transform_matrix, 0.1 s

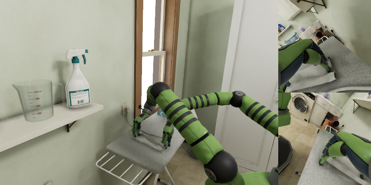R 432 300 899, -6 5 -100, -63 77 8, 12, tips 14 20 147, 15 61 144, 6 33 81. L 589 458 902, -15 14 -98, 62 -76 -20, 12, tips 15 -20 147, 15 -62 144, 6 -33 81. Camera -413 670 1487, 94 -21 -27, -21 -98 1
right matrix: -0.771 -0.634 -0.065 0.432 -0.637 0.769 0.048 0.300 0.019 0.078 -0.997 0.899; gripper: 0.012; thumb: 0.014 0.020 0.147; index: 0.015 0.061 0.144; middle: 0.006 0.033 0.081
left matrix: 0.768 0.623 -0.148 0.589 0.640 -0.755 0.141 0.458 -0.023 -0.203 -0.979 0.902; gripper: 0.012; thumb: 0.015 -0.020 0.147; index: 0.015 -0.062 0.144; middle: 0.006 -0.033 0.081

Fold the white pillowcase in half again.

right matrix: -0.770 -0.634 -0.066 0.428 -0.637 0.769 0.049 0.302 0.019 0.080 -0.997 0.899; gripper: 0.011; thumb: 0.012 0.021 0.147; index: 0.015 0.062 0.144
left matrix: 0.768 0.623 -0.151 0.589 0.640 -0.755 0.142 0.458 -0.025 -0.205 -0.978 0.900; gripper: 0.015; thumb: 0.014 -0.015 0.146; index: 0.015 -0.061 0.143; middle: 0.007 -0.033 0.081
